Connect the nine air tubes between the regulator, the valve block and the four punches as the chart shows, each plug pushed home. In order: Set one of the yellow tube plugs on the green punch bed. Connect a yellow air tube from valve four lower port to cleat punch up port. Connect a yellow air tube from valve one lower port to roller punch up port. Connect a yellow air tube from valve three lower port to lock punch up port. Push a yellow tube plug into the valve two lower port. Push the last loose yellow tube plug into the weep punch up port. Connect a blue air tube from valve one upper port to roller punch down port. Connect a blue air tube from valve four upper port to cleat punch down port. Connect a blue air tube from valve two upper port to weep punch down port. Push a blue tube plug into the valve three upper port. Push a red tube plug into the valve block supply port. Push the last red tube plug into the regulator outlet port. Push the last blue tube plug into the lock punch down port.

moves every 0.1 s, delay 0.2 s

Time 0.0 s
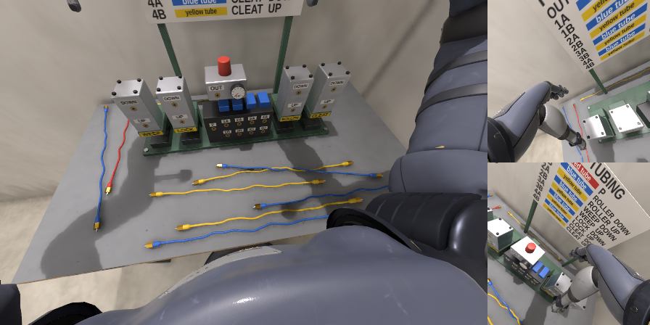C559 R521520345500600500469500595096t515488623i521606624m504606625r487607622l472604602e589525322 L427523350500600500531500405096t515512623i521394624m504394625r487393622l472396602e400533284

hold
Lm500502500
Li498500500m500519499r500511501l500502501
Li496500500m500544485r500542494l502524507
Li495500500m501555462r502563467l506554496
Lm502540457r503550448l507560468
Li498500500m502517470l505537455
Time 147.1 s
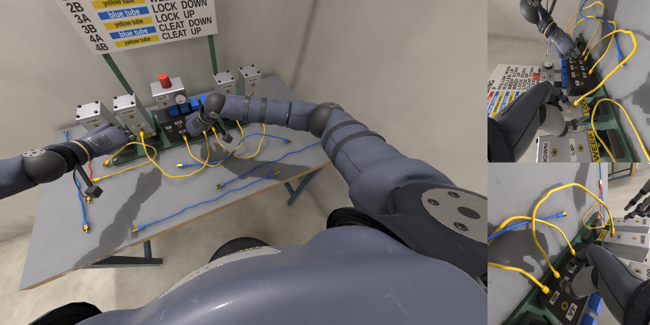C559 R457629366497576565412529463013t515527624i515566625m506544574r490540566l479539559e556581330 L400610335468570564420516443017t515475624i515431625m507456574r490460565l479461559e365540228

R509491499500498503500 L488502491501490495500e498516482
R510490500500499503500 L487502494500489494500e499511487
R511490501500499502500 L486502495499489494500
R511490501500498502500 L486503496497490494500
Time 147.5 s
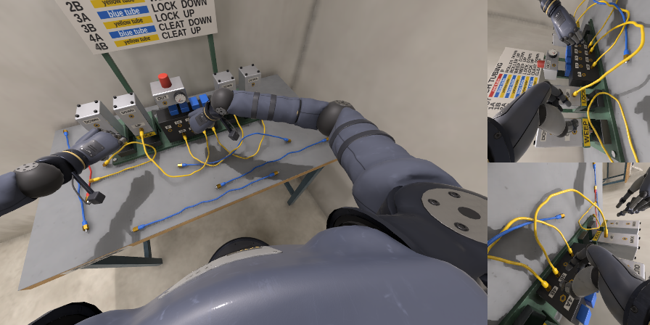C559 R461623365492576565412525461013t515527624i515566625m506544574r490540566l479539559e561579330 L394610330463571560433525430017t515475624i515431625m507456574r490460565l479461559e363548219

R511490500500498503500 L485503497497490494500
R511491499500499503500 L485504498497489494500
R510491499500498503500 L484504497496489494500
R511492500500498502500e514493498 L485503497496490494500
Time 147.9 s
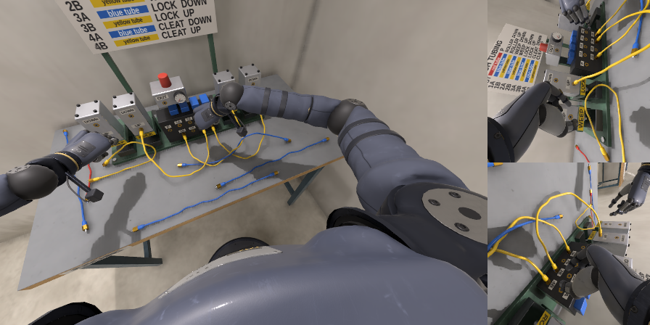C559 R466619365488575565412522459013t515527624i515566625m506544574r490540566l479539559e568578329 L387611328461577551448528419017t515475624i515431625m507456574r490460565l479461559e363549216

R512493500500499502500 L484503497497490494500e499503497
R512492500500499503500 L484503497497490494500
R512493500499498503500 L482504496496489494500
R511493502500498503500 L483502496497489494500
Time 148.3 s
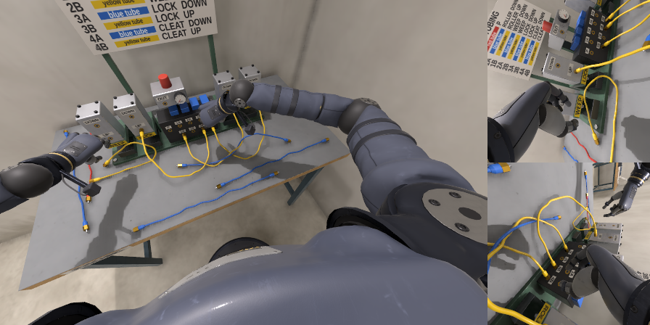C559 R470616365484574565412518457013t515527624i515566625m506544574r490540566l479539559e574576328 L380614326462583541464528411017t515475624i515431625m507456574r490460565l479461559e363549215

R511493502500499503500 L484503496497489494500
R512494502500499503500 L484503496496490494500
R512494503500498503500 L484502496496490494500
R512494503499498503500 L484503497497490495500
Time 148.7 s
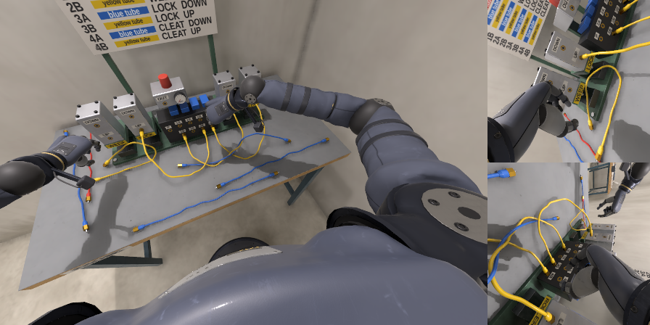C559 R474613366479574564412515455013t515527624i515566625m506544574r490540566l479539559e581575327 L374615324464588532480526406017t515475624i515431625m507456574r490460565l479461559e363550214

R512494503499499503500 L484504499497489495500
R512494503500499503500 L485506502496489494500
R513495503500498502500 L486507505496490494500
R513495504499498503500 L487509508497490494500
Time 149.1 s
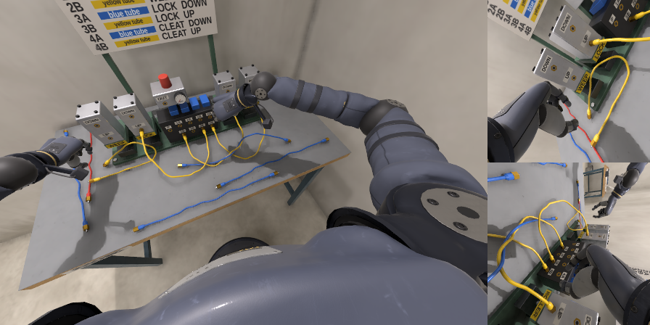C559 R480610367474573563413510452013t515527624i515566625m506544574r490540566l479539559e586574325 L366617323468593520500521402017t515475624i515431625m507456574r490460565l479461559e363549215

R513495505499499503500 L488512511497489494500
R513496505500499503500 L489515513497489494500e502497526
R513497504500498503500 L489517514497490494500
R513497504499498503500 L489516515497490494500
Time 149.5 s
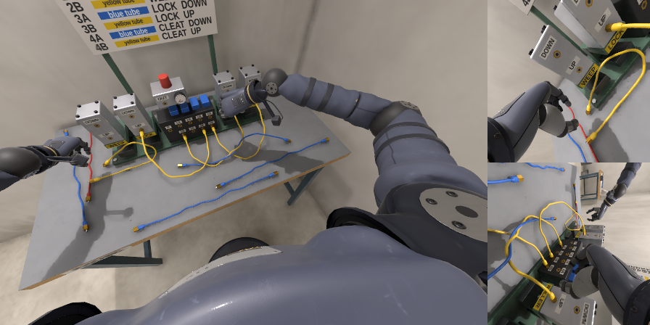C559 R486608369469572562413506450013t515527624i515566625m506544574r490540566l479539559e592573322 L360622326475596511517516403017t515475624i515431625m507456574r490460565l479461559e363549222

R512496504499499502500 L490515513497490495500
R511495503500499502500 L491512510497492496500
R508496502500499502500 L494509508498494497500
R505498501 L497506506499496498500
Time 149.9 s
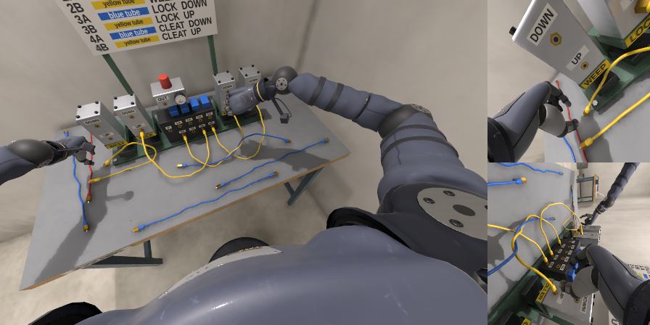C559 R490607370465572561414502448013t515527624i515566625m506544574r490540566l479539559e596573319 L356629331482598504531509405017t515475624i515431625m507456574r490460565l479461559e365549234

hold
R501500500 L499500500
L499499499500500500500
hold
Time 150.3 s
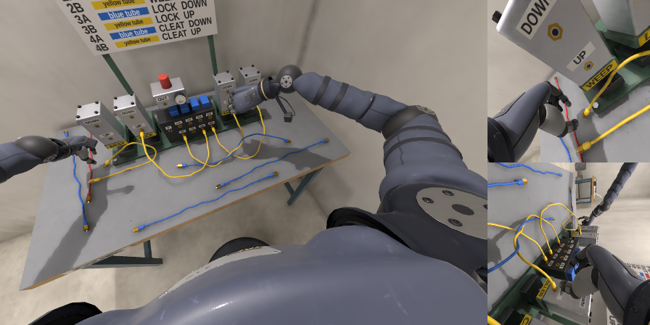C559 R493606371464571560415501448013t515527624i515566625m506544574r490540566l479539559e598573318 L355632334485599501537506407017t515475624i515431625m507456574r490460565l479461559e366550238

L500500500
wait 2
R500499499
R500498499
hold
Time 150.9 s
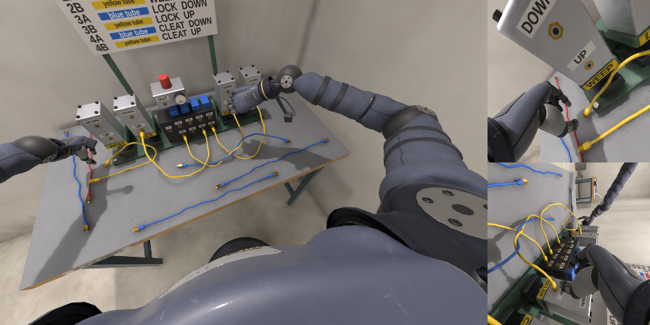C559 R493606371464571560415501448013t515527624i515566625m506544574r490540566l479539559e598573318 L355632333485599501537506407017t515475624i515431625m507456574r490460565l479461559e366550238

hold
hold
L501502500
L501505501500499500500
L502508502500498500500
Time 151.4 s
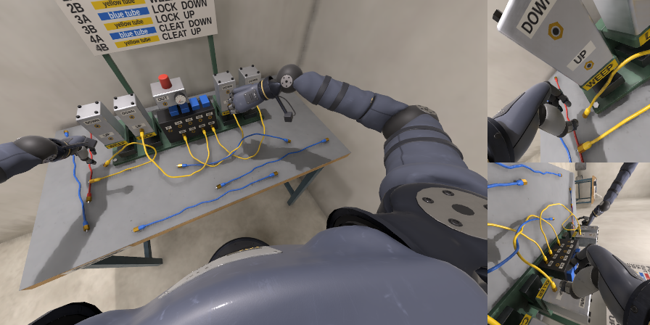C559 R493605371464571560415501448013t515527624i515566625m506544574r490540566l479539559e598573318 L355632334485599501537506407017t515475624i515431625m507456574r490460565l479461559e366550238

L503510503500498501500
L503512504500498501500
L503513504500498501500
L502514503500498501500
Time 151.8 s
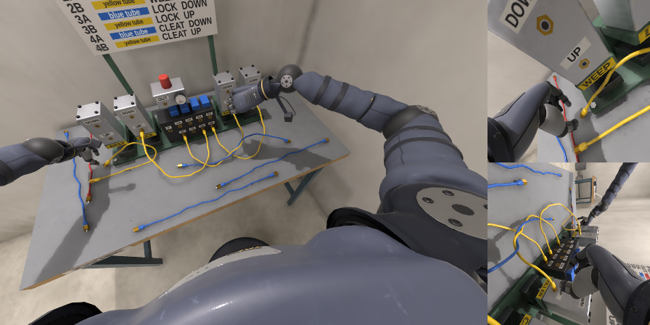C559 R493605371464571560415501448013t515527624i515566625m506544574r490540566l479539559e598573318 L355635334485599500539506408017t515475624i515431625m507456574r490460565l479461559e367551240

L501513502e503504509
L501512500500499500500
L502511500
L501509501
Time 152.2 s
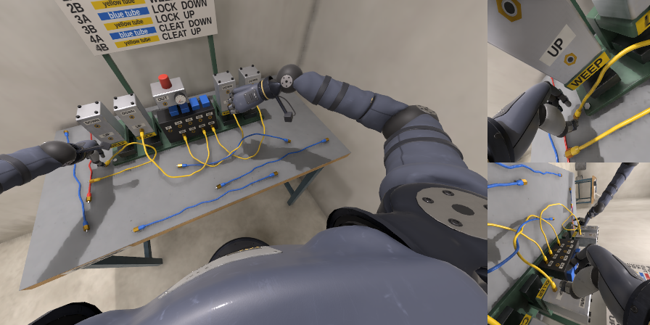C559 R493605371464571560415501448013t515527624i515566625m506544574r490540566l479539559e598573318 L356641336484599500542507409017t515475624i515431625m507456574r490460565l479461559e368554244

L500506501
L500503501
hold
hold
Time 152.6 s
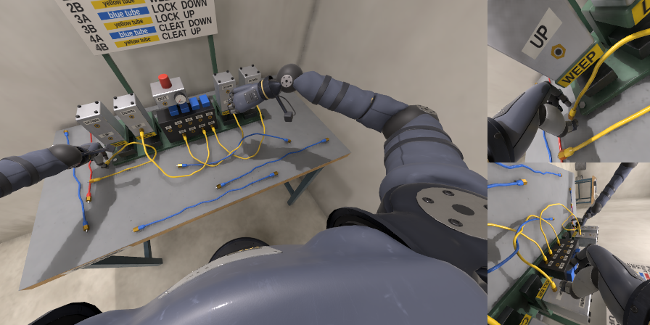C559 R493605371464571560415501448013t515527624i515566625m506544574r490540566l479539559e598573318 L357645336484599499542506410017t515475624i515431625m507456574r490460565l479461559e368556246

hold
L500501500t500491500i500508500
Lt500488500i500512500
Lt500493500i500507500
Lt501491498i501508498m500500499l500500499
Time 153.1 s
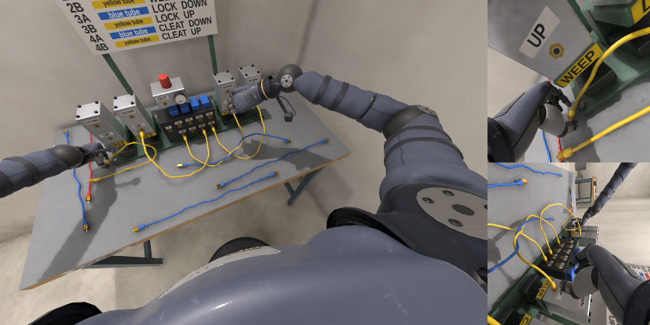C559 R493605371464571560415501448013t515527624i515566625m506544574r490540566l479539559e598573318 L357646336484599499542507410015t515474625i515432626m507456574r490460565l479461559e369556246

Lt502482494i503517494m500500497r500500497l500500498
Lt503473489i505525489l501500497
Lt503473488i505526488m500500497r500500497
Lm500500497r500500497l501499497
